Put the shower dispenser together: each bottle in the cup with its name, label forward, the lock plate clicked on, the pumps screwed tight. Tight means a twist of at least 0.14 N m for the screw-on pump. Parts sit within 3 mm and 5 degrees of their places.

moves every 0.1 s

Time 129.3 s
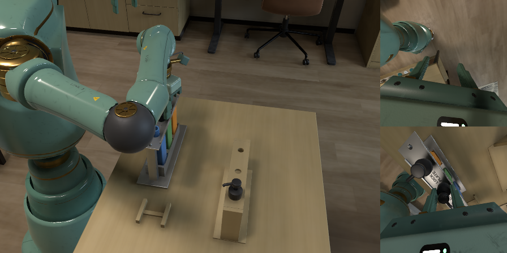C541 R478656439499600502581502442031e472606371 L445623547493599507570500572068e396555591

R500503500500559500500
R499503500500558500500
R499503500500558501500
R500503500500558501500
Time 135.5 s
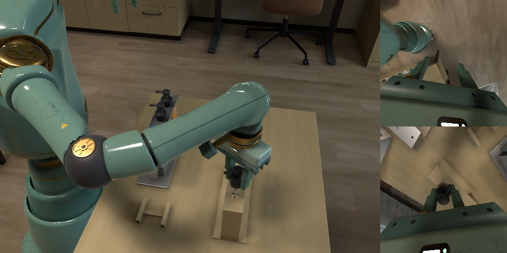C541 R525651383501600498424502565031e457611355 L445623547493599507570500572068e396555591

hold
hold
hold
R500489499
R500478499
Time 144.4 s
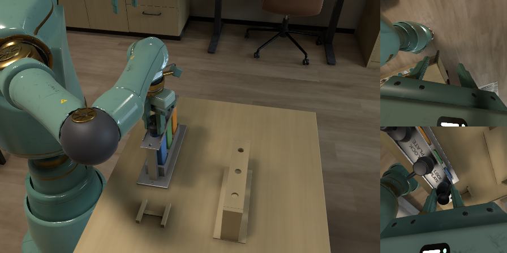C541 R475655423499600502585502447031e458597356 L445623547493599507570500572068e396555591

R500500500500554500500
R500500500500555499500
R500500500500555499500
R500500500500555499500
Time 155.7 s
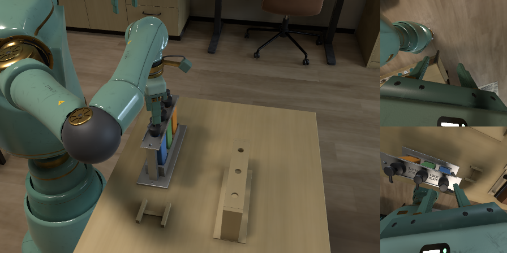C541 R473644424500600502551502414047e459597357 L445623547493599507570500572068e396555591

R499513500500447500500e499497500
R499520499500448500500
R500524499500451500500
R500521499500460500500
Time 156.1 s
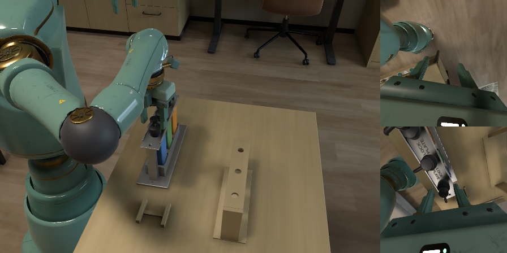C541 R476652423499600501596502473047e459598357 L445623547493599507570500572068e396555591

R500514499500473500479
R500506500500486500500
R499502500
hold
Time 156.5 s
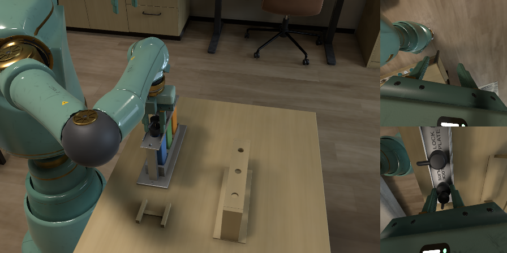C541 R477655423498600500600502499031e459599357 L445623547493599507570500572068e396555591

R499500500500503500500
R500500500500512500494
R500501500501524500500
R500501500501538500500
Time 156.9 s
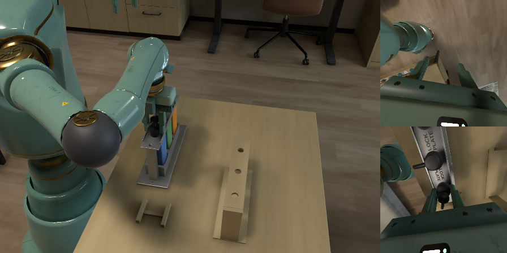C541 R476655423498600501598502481031e459599356 L445623547493599507570500572068e396555591

R500501500500548500500
R500501501500553500500
R500501501500554500500
R500501500500554500500e500503499
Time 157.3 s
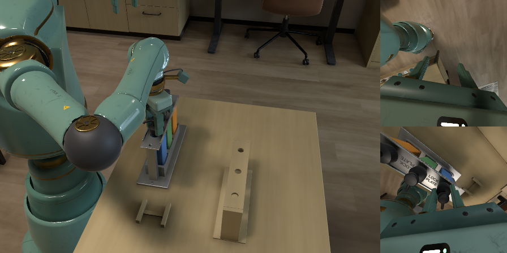C541 R474655424500600502560502420031e459602357 L445623547493599507570500572068e396555591

R500501500500554500500
R500501500500555499500
R500501501500554499500
R500501500501554500500
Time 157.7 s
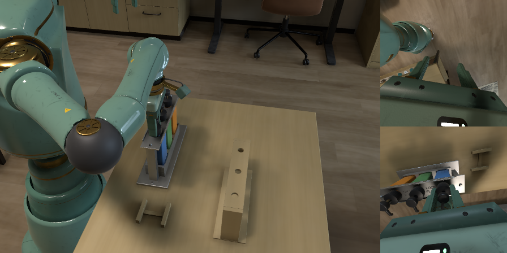C541 R472655426501600501486501401031e459603357 L445623547493599507570500572068e396555591

R500501500501554500500
R500501500500554499500
R500501501500554499500e501503501
R500501500501554499500
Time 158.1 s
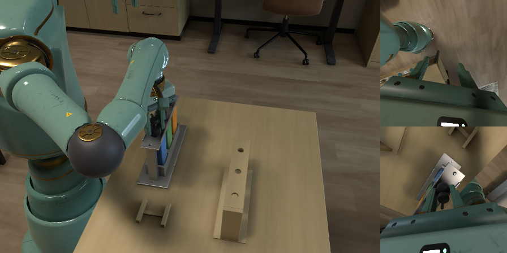C541 R472656429502600500420502440031e460606357 L445623547493599507570500572068e396555591

R501501500501554499500
R501501500500554499500
R501501500500550499500
R501501499500540499500
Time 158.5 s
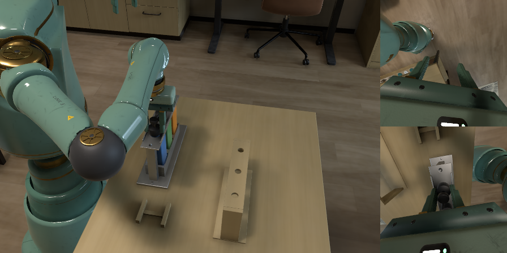C541 R474656431502600498401502512031e460608357 L445623547493599507570500572068e396555591

R500501499500528499500
R500501499500515499500
hold
hold
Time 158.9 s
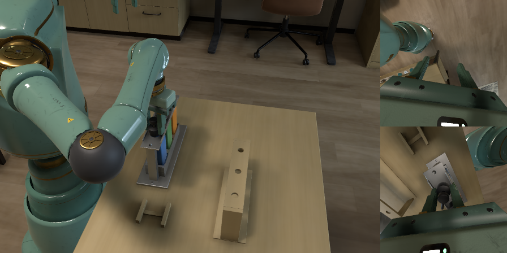C541 R475656431501600498407502537031e459609357 L445623547493599507570500572068e396555591

R500501499500500500516
hold
hold
hold
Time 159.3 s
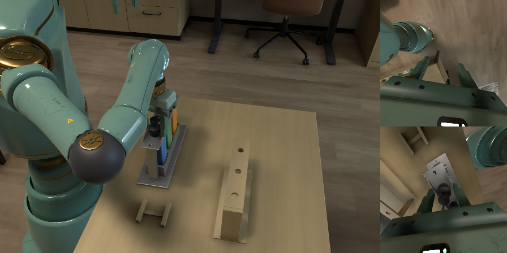C541 R475656430501600498407502537047e459609357 L445623547493599507570500572068e396555591

R500498500500499499500
R499490500500493499500
R499480500500485500500
R499473501500476500500
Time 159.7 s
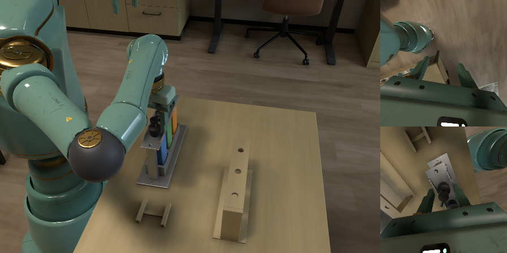C541 R474652430502600498404503527047e459607357 L445623547493599507570500572068e396555591

R500473501500468500500
R500481501499459500500e502483502
R501491500499451500500e500486500
R501496500500446501500e500492501
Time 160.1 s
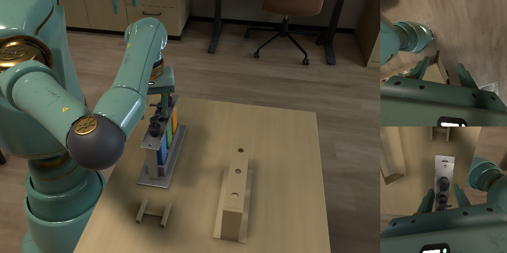C541 R473644430503600499405503470047e460601357 L445623547493599507570500572068e396555591

R500499500500445501500
R499500500500444500500
R499500500500443500500
R499499500500443500500
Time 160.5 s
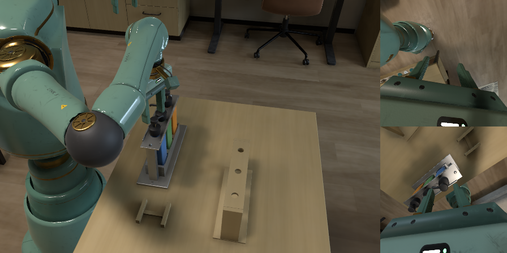C541 R472644427502600501448502414047e460599357 L445623547493599507570500572068e396555591

R500499500500444500500
R500500500500444500500
R500500500500444500500
R499499500500444500500
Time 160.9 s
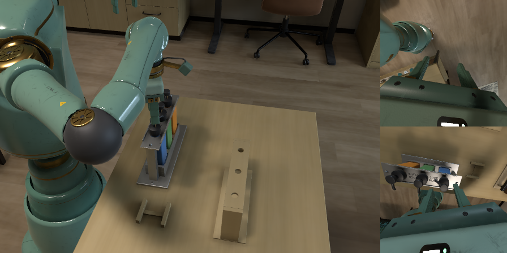C541 R473644424500600502538502407047e459598357 L445623547493599507570500572068e396555591

R499499500500443500500e498493498
R499500500500443500500
R500500500500444500500
R500500500500444500500
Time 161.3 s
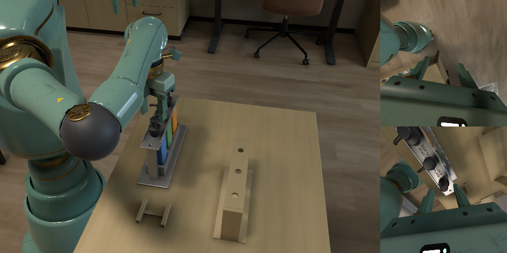C541 R475644424499600501590502457047e459595357 L445623547493599507570500572068e396555591

R500499499500444501500
R500499500500444501500
R500500500500443500500e498494501
R499500500500443500500
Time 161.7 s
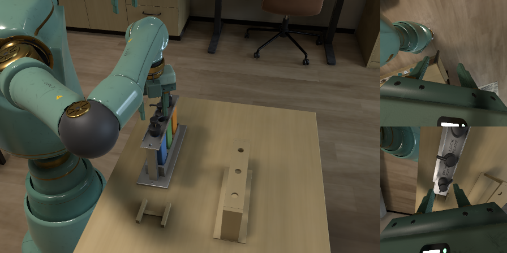C541 R478644425498600499589502546047e459594357 L445623547493599507570500572068e396555591

R499499500500443500500
R499499500500444500500
R500500499500445500500
R500503499500447500500
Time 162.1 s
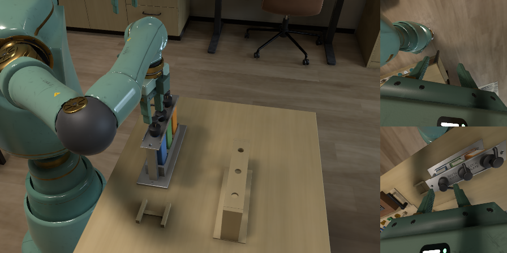C541 R479644428499600498525502597047e458592357 L445623547493599507570500572068e396555591

R500507500500451500500
R500517500499459500500e501499501
R501525500499468500500
R501525500500476500500
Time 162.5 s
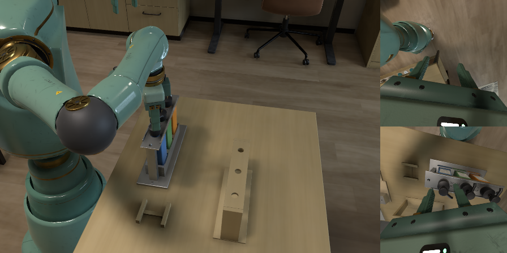C541 R478651430500600497465503594047e458592357 L445623547493599507570500572068e396555591

R501520499500483500479
R500511499500491500500
hold
hold
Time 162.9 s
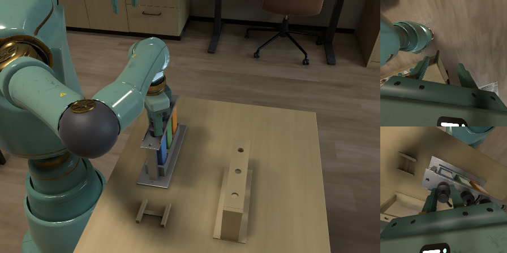C541 R478656430501600497450503586031e459594357 L444623547493599507570500572068e396555591

R500501500500503500500
R500501500500513500494
R499501499500526500500
R499501499501540500500
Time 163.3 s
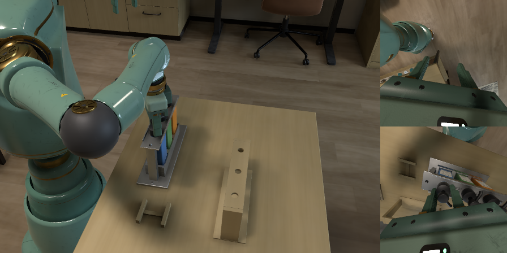C541 R478656430500600497466503594031e459595357 L445623547493599507570500572068e396555591

R499501500501550500500
R499502500500555500500
R499502500500556500500
R499502500501557500500
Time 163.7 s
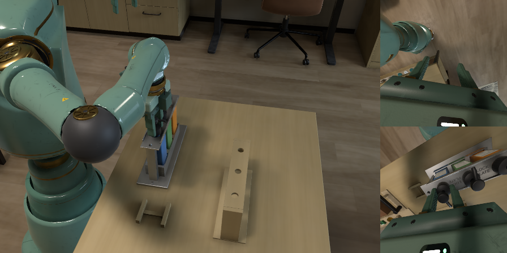C541 R479656427498600497540503591031e459597357 L445623547493599507570500572068e396555591

R499502500501557500500
R499502500500557499500e500504499
R499502500500556499500
R500502501501556500500
